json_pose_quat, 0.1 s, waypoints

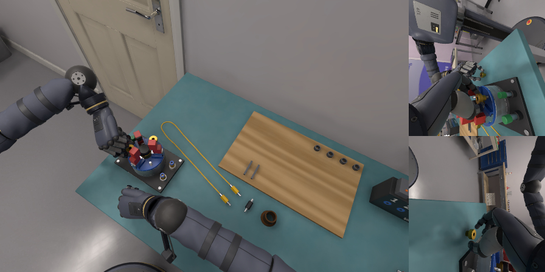R 427 -48 29, 54 21 -82, -36 93 0, 19, tips 15 23 124, 15 71 126, 6 43 74, -10 40 66, -21 39 59. L 546 17 97, 12 -56 -82, 98 20 0, 10, tips 15 -30 124, 16 -64 125, 6 -45 63, -10 -43 56, -22 -41 51. Camera 283 -260 703, 51 10 -86, 23 -97 2
{"right": {"position": [0.427, -0.048, 0.029], "rotation": [0.296, -0.174, 0.938, 0.055], "gripper": 0.019, "thumb": [0.015, 0.023, 0.124], "index": [0.015, 0.071, 0.126], "middle": [0.006, 0.043, 0.074], "ring": [-0.010, 0.040, 0.066], "little": [-0.021, 0.039, 0.059]}, "left": {"position": [0.546, 0.017, 0.097], "rotation": [0.233, 0.603, 0.739, -0.189], "gripper": 0.010, "thumb": [0.015, -0.030, 0.124], "index": [0.016, -0.064, 0.125], "middle": [0.006, -0.045, 0.063], "ring": [-0.010, -0.043, 0.056], "little": [-0.022, -0.041, 0.051]}}

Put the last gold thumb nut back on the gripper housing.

{"right": {"position": [0.427, -0.047, 0.023], "gripper": 0.020, "thumb": [0.015, 0.024, 0.124], "index": [0.015, 0.072, 0.126], "ring": [-0.010, 0.040, 0.065], "little": [-0.021, 0.040, 0.058]}, "left": {"position": [0.546, 0.017, 0.093], "rotation": [0.233, 0.603, 0.739, -0.188], "gripper": 0.000, "thumb": [0.016, -0.042, 0.120], "index": [0.018, -0.051, 0.121], "little": [-0.021, -0.041, 0.051]}}
